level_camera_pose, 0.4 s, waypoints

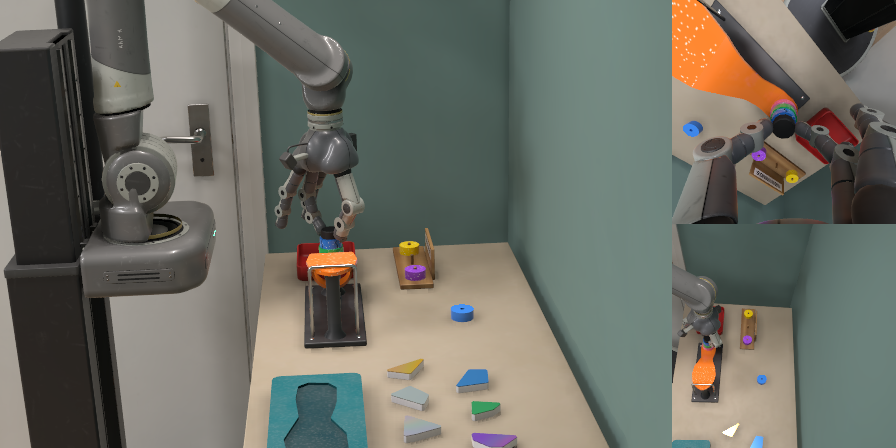R -37 620 1835, 0 100 1, -68 -1 73, 28, tips 0 -27 175, 30 95 176, 0 24 178, -30 95 176. Camera 755, -1 32 95, 100 4 0
R491655709500600501432499573028t500500500i500500500m500500500r500500500

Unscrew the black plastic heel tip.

R491655709500600501432499574038t500495500i500512494m500506500r500512494
